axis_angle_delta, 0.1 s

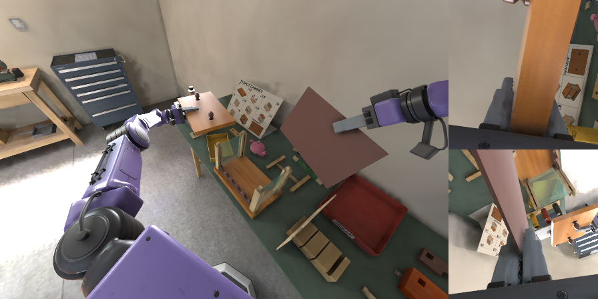R 563 -76 492, 28 57 -77, -78 60 16, 8. L 657 519 297, 73 -68 0, 0 0 -100, 27. Base. Camera 121 41 748, 59 34 -73, 50 -87 0

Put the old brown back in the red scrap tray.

right position: -1.0 -6.7 0.7; rotation: 0.44 0.26 -0.86 9.6; gripper: 0.0
left position: -0.1 -0.1 0.3; rotation: -0.57 -0.82 0.08 0.7; gripper: 0.0
base: 0.0 0.0 0.0
